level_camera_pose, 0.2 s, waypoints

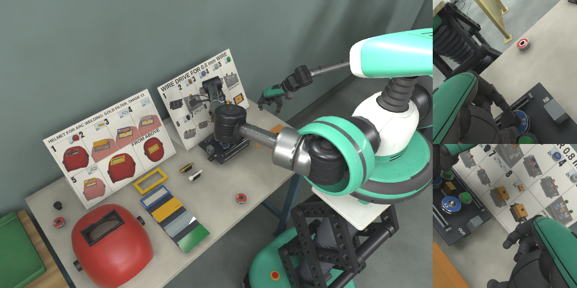R 221 879 1012, 0 100 0, -90 0 44, 32, tips 15 14 124, 15 79 125, 6 44 74, -10 40 66, -21 39 59. L 30 923 893, -1 100 0, -59 0 81, 14, tips 14 -27 124, 15 -67 126, 7 -45 62, -10 -43 56, -22 -42 50. Base. Camera 1032, 0 73 68, 100 0 0
R555720503500600500410500544032t500500500i500500500m500500500r500500500l500500500 L508731473499600500441500581014t500500500i500500500m500500500r500500500l500500500 B500500500

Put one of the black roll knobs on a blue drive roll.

R555720503500600500410500544033t500499500m500499499l501500499 L508731474499600501412499548017t501503500i500499500r500501501
